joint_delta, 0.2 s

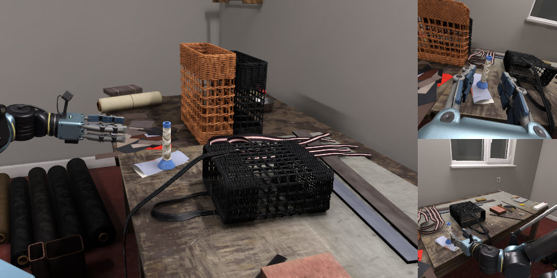R joints -89 -12 136 -76 45 83, 435 483 142, 69 70 -18, 70 -71 -6, 60. Camera 1115 -279 496, -42 83 -36, 89 45 1

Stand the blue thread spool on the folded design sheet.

done
